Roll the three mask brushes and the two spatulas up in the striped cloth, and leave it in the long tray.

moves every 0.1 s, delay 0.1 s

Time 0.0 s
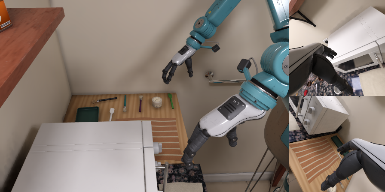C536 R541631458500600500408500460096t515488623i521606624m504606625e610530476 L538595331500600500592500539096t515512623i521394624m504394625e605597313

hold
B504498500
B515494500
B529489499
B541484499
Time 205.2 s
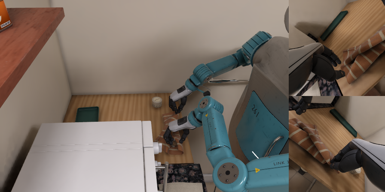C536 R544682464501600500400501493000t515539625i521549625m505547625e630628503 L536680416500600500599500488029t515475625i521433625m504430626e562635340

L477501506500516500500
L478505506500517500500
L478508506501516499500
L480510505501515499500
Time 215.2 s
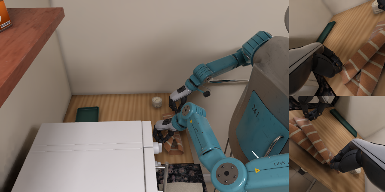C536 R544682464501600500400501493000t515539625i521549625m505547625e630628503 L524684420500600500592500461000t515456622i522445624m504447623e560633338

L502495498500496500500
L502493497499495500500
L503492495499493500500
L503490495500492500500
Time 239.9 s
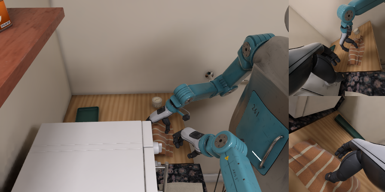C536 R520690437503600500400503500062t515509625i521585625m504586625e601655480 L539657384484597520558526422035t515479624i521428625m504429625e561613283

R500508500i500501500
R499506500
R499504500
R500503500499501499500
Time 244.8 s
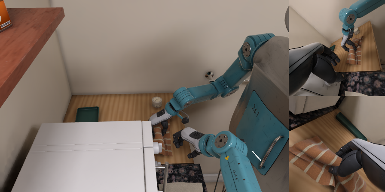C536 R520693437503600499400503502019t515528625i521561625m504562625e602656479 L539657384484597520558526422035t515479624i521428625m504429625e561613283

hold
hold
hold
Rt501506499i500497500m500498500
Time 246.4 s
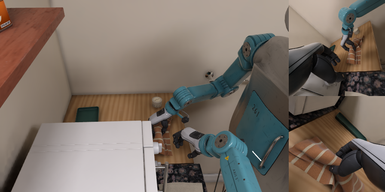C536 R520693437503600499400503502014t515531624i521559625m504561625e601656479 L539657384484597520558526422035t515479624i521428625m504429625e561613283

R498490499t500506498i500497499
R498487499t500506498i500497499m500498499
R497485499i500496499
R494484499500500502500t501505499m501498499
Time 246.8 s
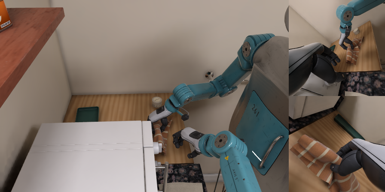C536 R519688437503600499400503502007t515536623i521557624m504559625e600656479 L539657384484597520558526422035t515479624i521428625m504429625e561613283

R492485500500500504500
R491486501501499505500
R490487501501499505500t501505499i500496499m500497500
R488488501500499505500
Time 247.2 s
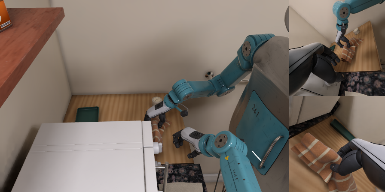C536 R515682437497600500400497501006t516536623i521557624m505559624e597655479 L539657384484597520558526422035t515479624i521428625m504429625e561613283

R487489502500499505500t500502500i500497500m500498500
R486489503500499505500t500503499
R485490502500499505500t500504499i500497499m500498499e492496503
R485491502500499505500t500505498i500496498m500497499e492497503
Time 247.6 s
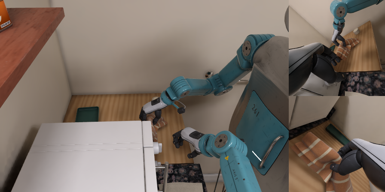C536 R509677438490600500400490500005t516536623i521556625m505558625e595654480 L539657384484597520558526422035t515479624i521428625m504429625e561613283

R487493502500500504500t500506498i499495498e494498501
R490495501500500503500
R493496500500500503500t500503500i500498500m500499500
R495496500
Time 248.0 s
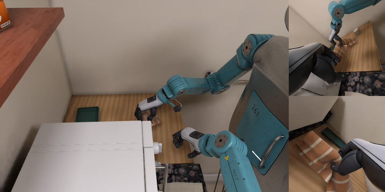C536 R504675438485599500401485499003t515537623i521555624m504556625e592653480 L539657384484597520558526422035t515479624i521428625m504429625e561613283

R497497501500500501500t501503499i500498499
Rt501505499i500496499m500497499
hold
hold
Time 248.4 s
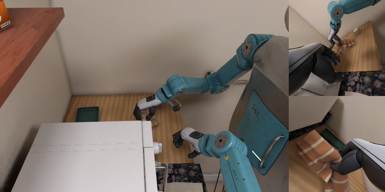C536 R503674439484599500401484499003t515537624i521555625m504556625e591653480 L539657384484597520558526422035t515479624i521428625m504429625e561613283

Rt500504499
Rt500502499i499498499
Ri500499500m500499500
Rt500501500
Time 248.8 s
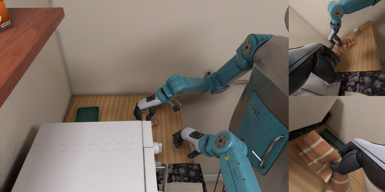C536 R503674439484599500401484499003t515537624i521554625m504555625e591653480 L539657384484597520558526422035t515479624i521428625m504429625e561613283

Rt500499500i500500501
hold
hold
Rt500501500i500499499
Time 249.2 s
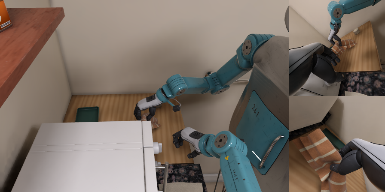C536 R503674439484599500401484499005t515535624i521555626m504555625e591653480 L539657384484597520558526422035t515479624i521428625m504429625e561613283

hold
hold
hold
hold
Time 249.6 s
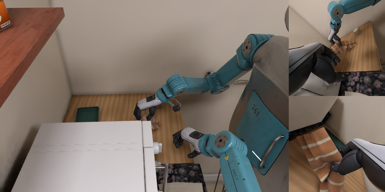C536 R503674439484599500401484499005t515535624i521554625m504555625e591653480 L539657384484597520558526422035t515479624i521428625m504429625e561613283

hold
hold
hold
hold
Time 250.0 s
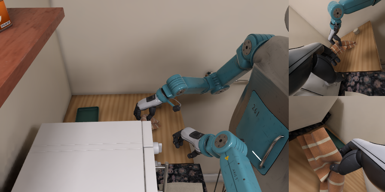C536 R503674439484599500401484499005t515535624i521554625m504555625e591653480 L539657384484597520558526422035t515479624i521428625m504429625e561613283

hold
hold
R500503499500499499500
R500505499500499498500
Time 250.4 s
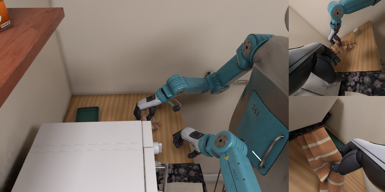C536 R503674439484599500401484499005t515535624i521554625m504555625e591653480 L539657384484597520558526422035t515479624i521428625m504429625e561613283

R500507499500500497500
R500508498500500496500
R500510497500499494500
R500512497500499493500
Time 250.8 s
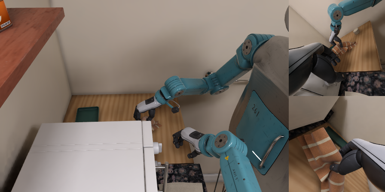C536 R503677438489599500401489498005t515535624i521554625m504555625e590653480 L539657384484597520558526422035t515479624i521428625m504429625e561613283

R500513497500499493500
R500513497500499494500
R500513498500499496500
R500514499500499498500
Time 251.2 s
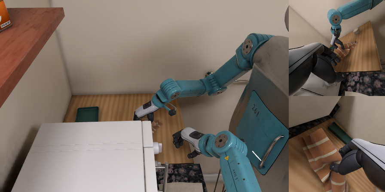C536 R503683437498600499400498497004t515535624i521554625m504555625e587653478 L539657384484597520558526422035t515479624i521428625m504429625e561613283

R500514498500499499500
R500514498500499499500
R500512498
R500511498500500499500
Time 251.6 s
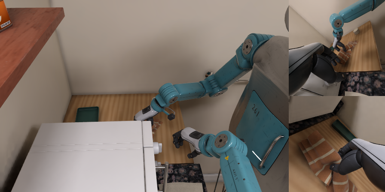C536 R504689436500600499400500495004t515535624i521554625m504555625e588654477 L539657384484597520558526422035t515479624i521428625m504429625e561613283

R500508498500500499500
R499507499
R499507500
R500507500500499499500
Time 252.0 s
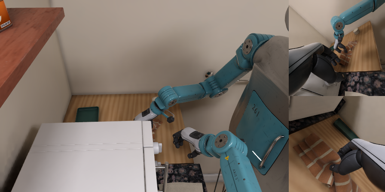C536 R503691435501600499400501495006t515534625i521555625m504555625e588655476 L539657384484597520558526422035t515479624i521428625m504429625e561613283

hold
hold
Ri500499500
hold
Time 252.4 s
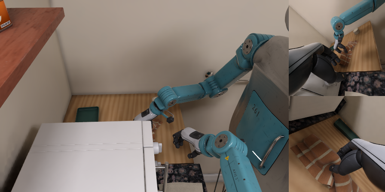C536 R503692435501600499400501494008t515532625i521555625m504555625e588655476 L539657384484597520558526422035t515479624i521428625m504429625e561613283

hold
hold
hold
hold
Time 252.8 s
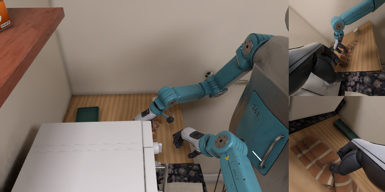C536 R503692435501600499400501494008t515532625i521556626m504555625e588655476 L539657384484597520558526422035t515479624i521428625m504429625e561613283

hold
hold
hold
hold
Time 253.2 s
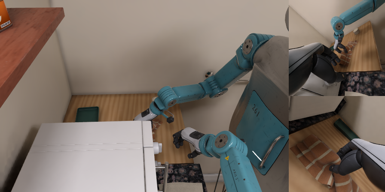C536 R503692435501600499400501494008t515532625i521556626m504555625e588655476 L539657384484597520558526422035t515479624i521428625m504429625e561613283

R502504500m500500501
R501503500t500497500i500507501m499508502
R501501500t500482501i500522502m500518502
R501499500t500473499i500527500m500528500
R500494501t500476499i500526498m500521499
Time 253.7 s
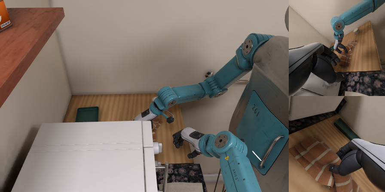C536 R503692435502600499400502494020t515528625i521564627m504563626e588655476 L539657384484597520558526422035t515479624i521428625m504429625e561613283

R499492501m500517499
R499492501500501500500
R500493501
R501493502500502500500
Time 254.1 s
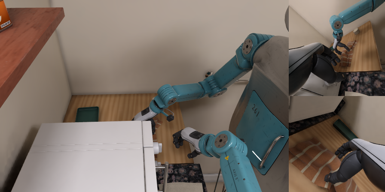C536 R503689435502600499400502495069t515505624i521589625m504588626e587654476 L539657384484597520558526422035t515479624i521428625m504429625e561613283

R501494503500502500500
R500495503500503500500
R500495503500503500500
R500494503500503500500
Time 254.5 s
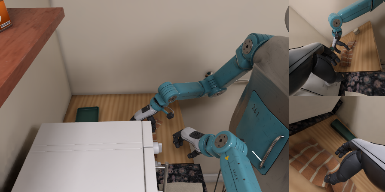C536 R503687436502600499400502498071t515504624i521590625m504589626e587654476 L539657384484597520558526422035t515479624i521428625m504429625e561613283

R501494504
R501495503500502500500
R501497502
hold
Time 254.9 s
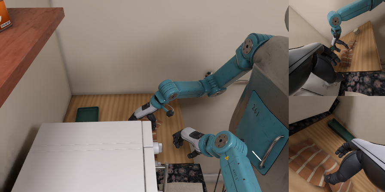C536 R503684438501600499400501501071t515504624i521590625m504589626e586654476 L539657384484597520558526422035t515479624i521428625m504429625e561613283

R500499500
hold
hold
R500502500500501501500
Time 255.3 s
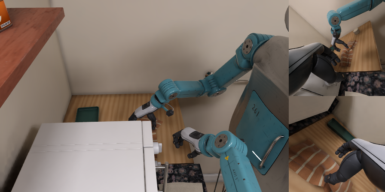C536 R504684438502600499400502502071t515504624i521590625m504589626e586654476 L539657384484597520558526422035t515479624i521428625m504429625e561613283

R499504501500502501500
R499505501500502500500
R499507502501503500500
R498509502501504501500
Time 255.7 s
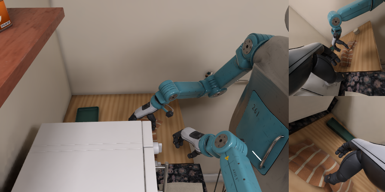C536 R503685438501600499400501504071t515504624i521590625m504589626e587654476 L539657384484597520558526422035t515479624i521428625m504429625e561613283

R498511502500504501500
R499510502500504501500
R500509502500504500500
R499507502
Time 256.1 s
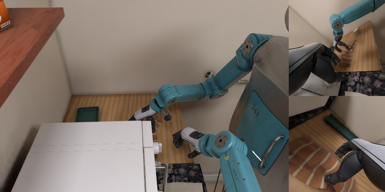C536 R503689439500600500400500510071t515504624i521590625m504589626e588656474 L539657384484597520558526422035t515479624i521428625m504429625e561613283

R498506501500501500500
hold
R500501500
hold
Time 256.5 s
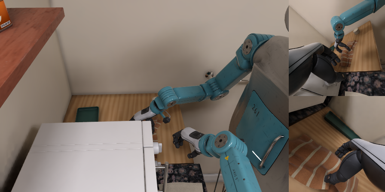C536 R502692440500600500401500512071t515504624i521590625m504589626e589656473 L539657384484597520558526422035t515479624i521428625m504429625e561613283

hold
hold
Rt500504500i500495500m500497500
Rt500506500i500494500m500495500
Ri500494500
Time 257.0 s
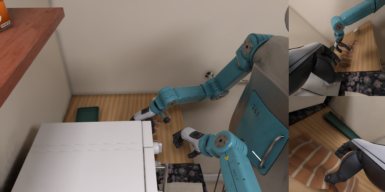C536 R502692440500600500401500512067t515505624i521587625m504588626e589656473 L539657384484597520558526422035t515479624i521428625m504429625e561613283

Rt500505500i500494500m500495500
Rt500505500i500494500m500495499
Ri500495500m500495499
Rt500504500i500495500m500495500
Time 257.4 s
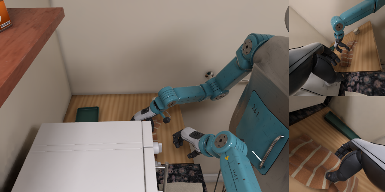C536 R502692440500600500401500512053t515512624i521579625m504581625e589656473 L539657384484597520558526422035t515479624i521428625m504429625e561613283

Rt500504500i500495500m500496500
Rt500504500i500496500m500496500
Rt500504500i500496500m500495500
Rt500504500i500496500
